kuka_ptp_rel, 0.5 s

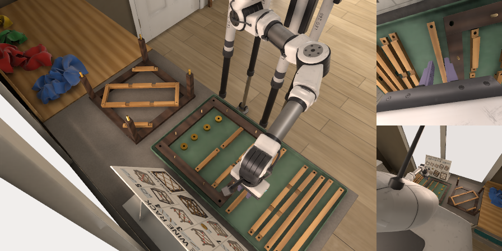R joints -77 100 105 73 75 79 6, 702 413 55, 0 0 -100, 1 -100 0, 25. Torso joints 685. Base. Camera 1024 527 934, -35 -41 -84, -72 70 -4

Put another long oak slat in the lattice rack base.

PTP_REL {A1 0.70, A2 -2.49, A3 1.67, A4 -0.83, A5 1.65, A6 -2.20, A7 -0.01}
